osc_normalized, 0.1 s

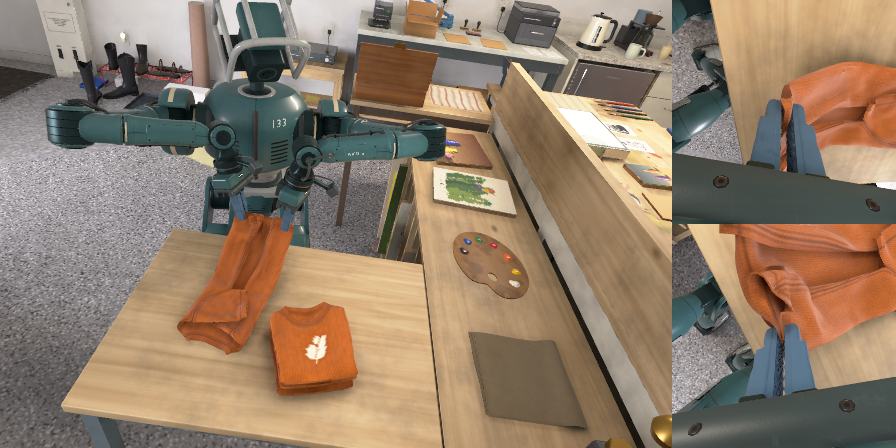R 292 -27 131, 20 23 -95, 91 -40 9, 4. L 331 85 131, 3 -17 -99, 91 -40 10, 7. Base. Camera 1180 35 802, -78 16 -61, 11 99 12

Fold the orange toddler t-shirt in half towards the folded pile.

[0.000, 0.000, 0.055, 0.000, 0.000, 0.000, 0.95, 0.002, 0.000, 0.055, 0.000, 0.000, 0.000, 0.86, 0.000, 0.000, 0.000]
